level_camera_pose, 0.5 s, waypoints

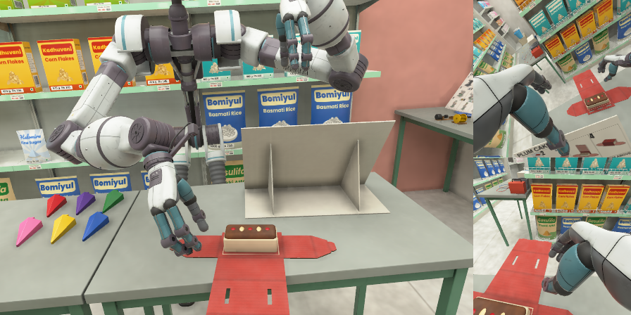R -105 356 521, 49 87 -10, -19 -1 -98, 50, tips 21 23 153, 30 93 155, 6 93 155. L 135 28 762, 0 100 0, -7 0 100, 119, tips 21 14 152, 30 -130 154, 6 -130 154. Base. Camera 463, -2 34 94, 100 6 0
R474589380549587490481499402050t500500500i500500500m500500500 L534507441500600500493500600119t500500500i500500500m500500500 B500500500

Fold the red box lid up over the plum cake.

R474590380549587490482500402050t500499500m500499500 L533507440500600500493500600119 B567461500
